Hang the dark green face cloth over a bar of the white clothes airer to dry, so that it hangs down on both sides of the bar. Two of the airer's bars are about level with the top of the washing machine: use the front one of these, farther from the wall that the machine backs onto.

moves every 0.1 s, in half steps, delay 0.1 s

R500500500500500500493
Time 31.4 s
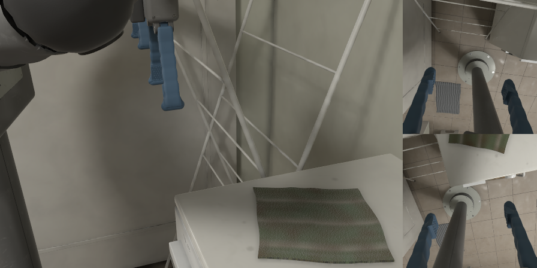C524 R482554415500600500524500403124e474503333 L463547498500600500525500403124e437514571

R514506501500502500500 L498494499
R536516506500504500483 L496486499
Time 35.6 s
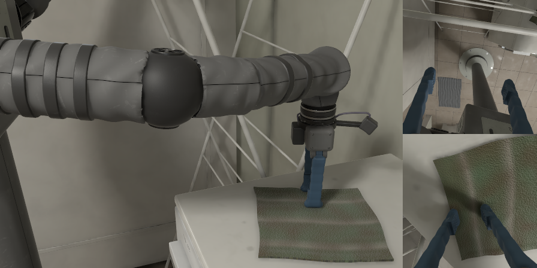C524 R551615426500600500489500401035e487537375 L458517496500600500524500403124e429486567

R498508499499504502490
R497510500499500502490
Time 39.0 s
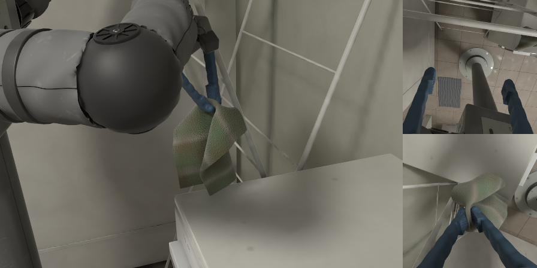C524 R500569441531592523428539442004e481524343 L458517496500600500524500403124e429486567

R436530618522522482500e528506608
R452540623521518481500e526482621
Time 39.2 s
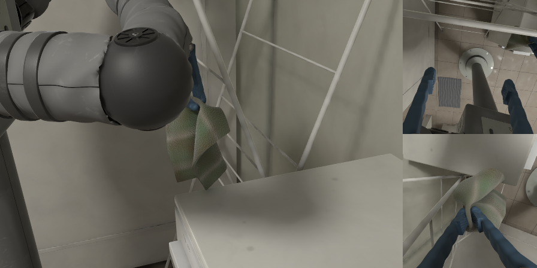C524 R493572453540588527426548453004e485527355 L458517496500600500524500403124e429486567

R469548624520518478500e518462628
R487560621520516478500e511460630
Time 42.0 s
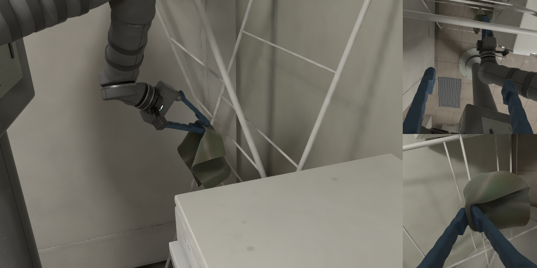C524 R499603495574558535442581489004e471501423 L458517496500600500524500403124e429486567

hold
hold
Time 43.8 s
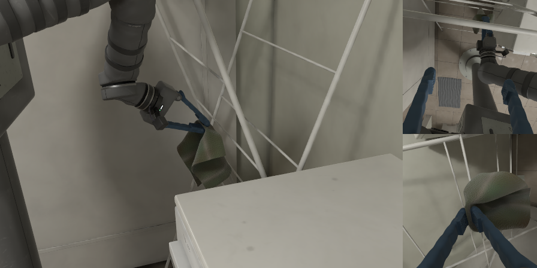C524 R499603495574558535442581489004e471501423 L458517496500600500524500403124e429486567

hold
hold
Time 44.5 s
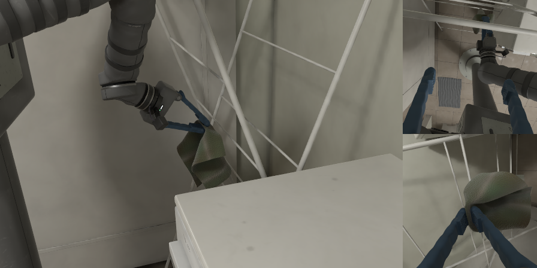C524 R499603495574558535442581489004e471501423 L458517496500600500524500403124e429486567

hold
hold
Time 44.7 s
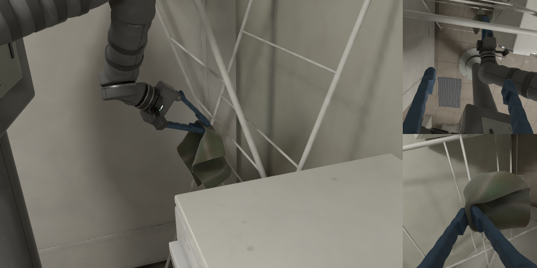C524 R499603495574558535442581489004e471501423 L458517496500600500524500403124e429486567

hold
hold
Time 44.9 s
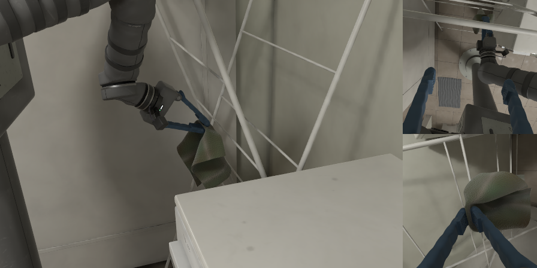C524 R499603495574558535442581489004e471501423 L458517496500600500524500403124e429486567

hold
hold
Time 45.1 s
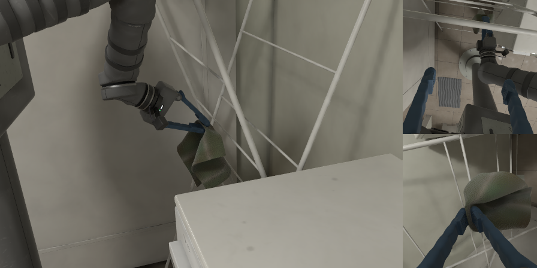C524 R499603495574558535442581489004e471501423 L458517496500600500524500403124e429486567

hold
hold
hold
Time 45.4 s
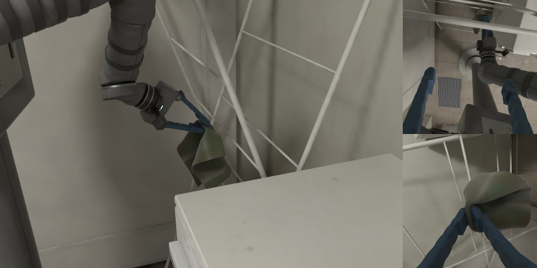C524 R499603495574558535442581489004e471501423 L458517496500600500524500403124e429486567

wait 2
R522504505500502497500
R547510512499504494500
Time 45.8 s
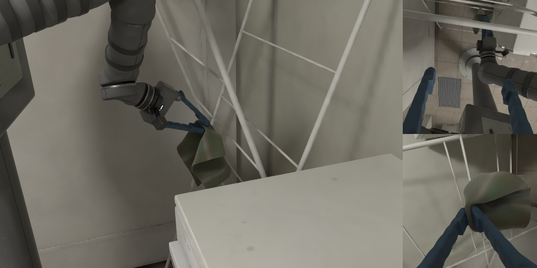C524 R499603495574558535442581489004e471501423 L458517496500600500524500403124e429486567

R573516518499504492500
R586520524499504492500
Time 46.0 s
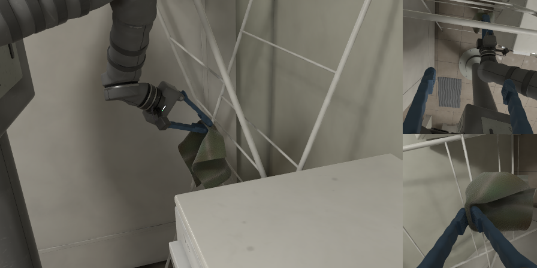C524 R503603496575557534443581489004e471502423 L458517496500600500524500403124e429486567

R592518523500504490500
R594518524500504490500
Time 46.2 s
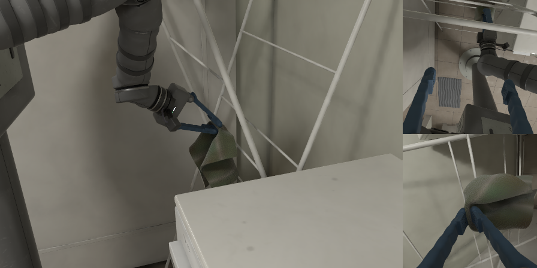C524 R512606498577555532445583489004e472507424 L458517496500600500524500403124e429486567

R591514525502502491500e514556496
R588514525503502493500
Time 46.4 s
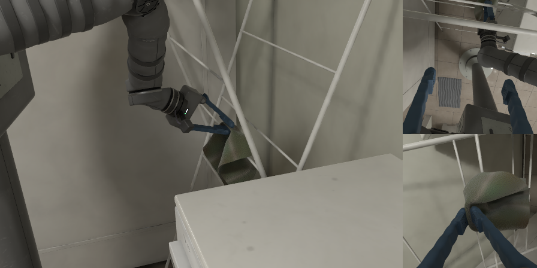C524 R518607500578553531447584490004e472510424 L458517496500600500524500403124e429486567

R582514523505500494500
R578518522
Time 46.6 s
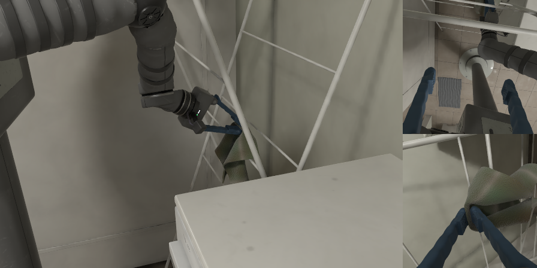C524 R525608502580552531448585491004e473514423 L458517496500600500524500403124e429486567

R565530519504498498500
R553542514504496501500
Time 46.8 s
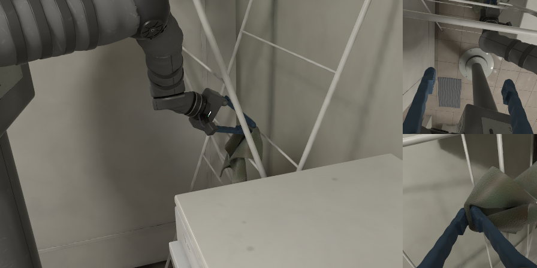C524 R532609504581550531450586492004e474519423 L458517496500600500524500403124e429486567

R532552511503496503500
R521554506502496504500
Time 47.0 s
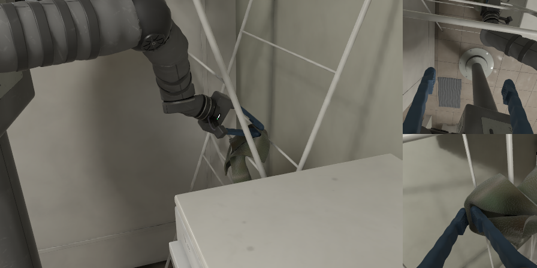C524 R538614505580550533449586493004e475527422 L458517496500600500524500403124e429486567

R509540505502498504500
hold
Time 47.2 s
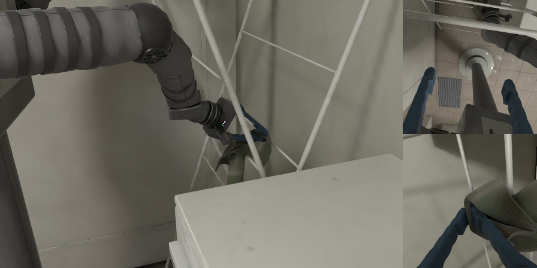C524 R540618506579551534448585492004e475531422 L458517496500600500524500403124e429486567

hold
hold
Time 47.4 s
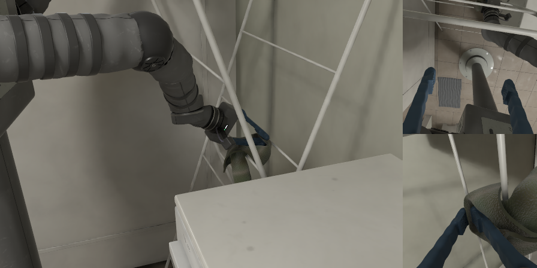C524 R540620506579551534448585493004e475532422 L458517496500600500524500403124e429486567

hold
hold
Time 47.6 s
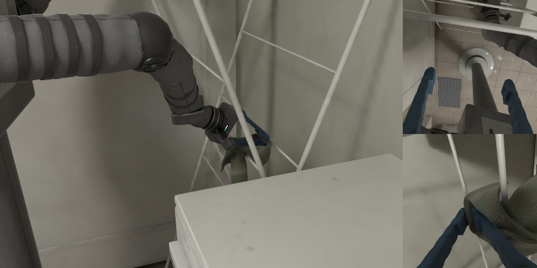C524 R540620506579552534448585493004e475532422 L458517496500600500524500403124e429486567

hold
hold
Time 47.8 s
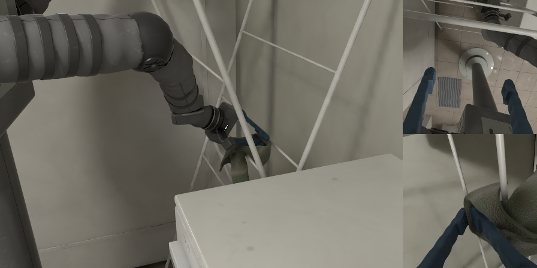C524 R540620506579552534448585493004e475532422 L458517496500600500524500403124e429486567

hold
hold
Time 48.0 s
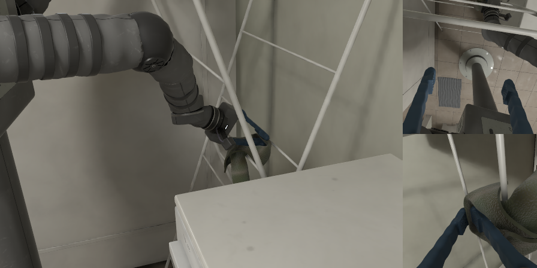C524 R540620506579552534448585493004e475532422 L458517496500600500524500403124e429486567

hold
hold
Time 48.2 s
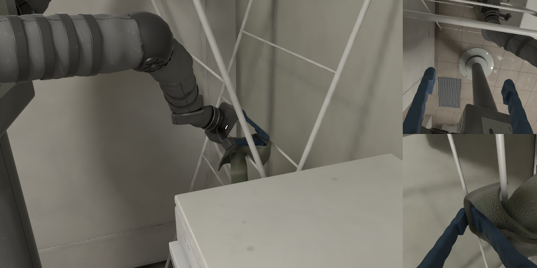C524 R540620506579551534448585493004e475532422 L458517496500600500524500403124e429486567

hold
hold
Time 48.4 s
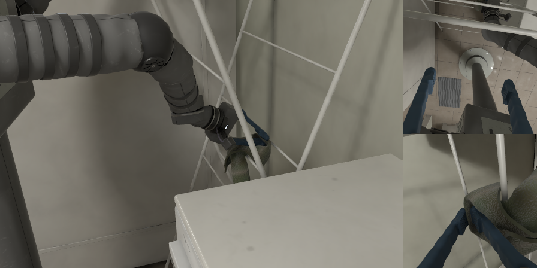C524 R540620506579551534448585493004e475532422 L458517496500600500524500403124e429486567

hold
hold
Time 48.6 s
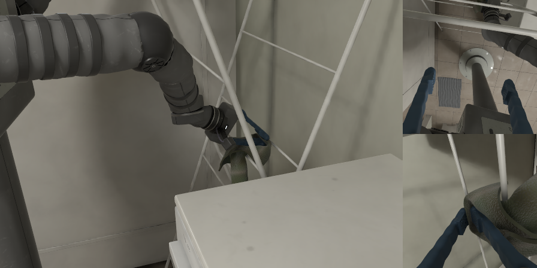C524 R540620506579551534448585493004e475532422 L458517496500600500524500403124e429486567

hold
hold
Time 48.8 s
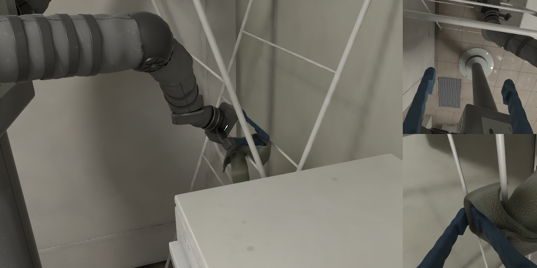C524 R540620506579551534448585493004e475532422 L458517496500600500524500403124e429486567

hold
hold
